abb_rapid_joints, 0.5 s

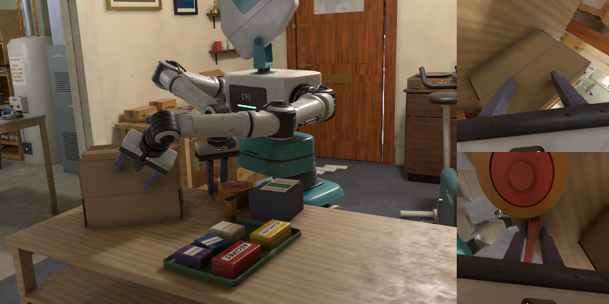R joints 110 -7 -108 95 -67 80 19, 319 48 17, -5 -20 -98, 97 -25 0, 30. L joints 90 29 -82 41 -46 83 58, 633 129 145, 2 -78 -62, 72 -42 55, 80. Torso joints 310. Base. Camera 1144 1340 517, -55 -80 -24, -82 57 -6
T_ROB_R: MoveAbsJ [109.9,-7.1,-107.9,95.1,-67.0,80.1,18.9], vmax, fine, tool0;
T_ROB_R: g_MoveTo 29.9;
T_ROB_L: MoveAbsJ [90.5,28.9,-82.2,41.2,-45.7,82.8,58.2], vmax, fine, tool0;
T_ROB_L: g_MoveTo 79.7;
Set_torso [309.5];
Set_base [0.0,0.0,0.0];

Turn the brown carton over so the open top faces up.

T_ROB_R: MoveAbsJ [111.0,-6.9,-106.1,94.2,-65.4,82.0,17.9], vmax, fine, tool0;
T_ROB_R: g_MoveTo 47.8;
T_ROB_L: MoveAbsJ [90.5,28.9,-82.2,41.3,-45.8,82.8,58.2], vmax, fine, tool0;
Set_base [0.1,0.0,0.0];
